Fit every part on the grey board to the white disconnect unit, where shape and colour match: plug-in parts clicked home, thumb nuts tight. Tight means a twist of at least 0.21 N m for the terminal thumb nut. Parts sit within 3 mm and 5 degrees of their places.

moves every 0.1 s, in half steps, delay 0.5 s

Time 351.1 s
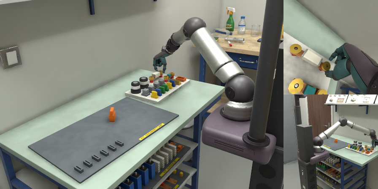C524 R519647663500600500419500559021t509520625i515569625m506544574r490540566l478539560e556564569

R474500525i500495499
R448498475i500498500
R461498442
R494498436e492458460
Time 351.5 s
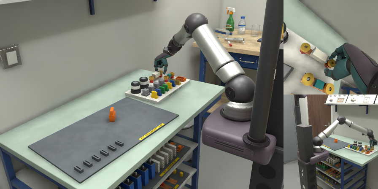C524 R523646660499600500419499558019t515525624i515573626m506544574r490540566l478539560e557559565

R528498471e508476484
R557498522t501502500e521506517
R542498551e516534538
R508500560
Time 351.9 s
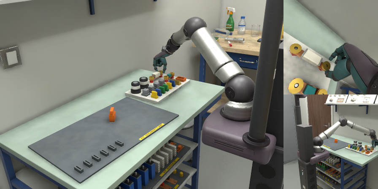C524 R520647663500600500419500559021t510520624i515569625m506544574r490540566l478539560e556564569

R471500525i499495499
R446498476
R462498444
R496498435i501500500
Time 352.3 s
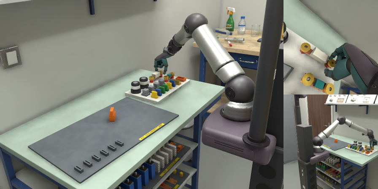C524 R523647660499600500419499558019t515524624i516573626m506544574r490540566l478539560e557559565

R528498468t506506500i500501500
R555498519t502502500
R540498552
R508500560t499499500i499498500
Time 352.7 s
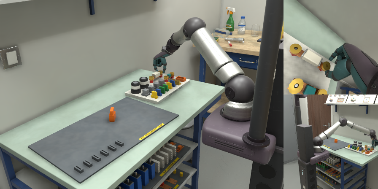C524 R520647663500600500419500559021t510520624i515569625m506544574r490540566l478539560e556564569

R472500526i500495499
R446498476i500498500e469500483
R462498444e474470462
R496498435t504503500e492458460
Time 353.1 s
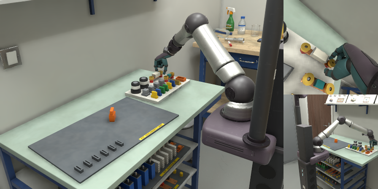C524 R523647659499600500419499558019t516525624i515574626m506544574r490540566l478539560e557559565

R530498470t506506500e512472483
R556498520t502503500e523504517
R540498552t500501500
R508500560t499500500
